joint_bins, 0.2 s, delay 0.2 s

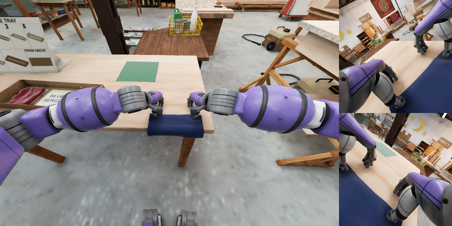R joints 99 48 -91 118 30 -61 72, 520 -89 860, 11 7 -99, 96 24 12, 50, tips 15 10 125, 21 74 125, 4 75 125, -13 75 122. L joints 86 43 -76 118 28 -68 64, 519 70 860, 11 -7 -99, -96 24 -13, 48, tips 18 -11 125, 21 -74 125, 4 -74 125, -12 -75 122. Torso joints 401. Base. Camera 169 3 1274, 62 3 -78, 4 -100 0

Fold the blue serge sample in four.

130 123 129 116 134 134 122 88 129 129 128 128 128 128 128 128 128 128 128 128 135 124 125 115 134 135 124 88 127 127 128 128 128 128 128 128 128 128 128 128 127 128 128 128
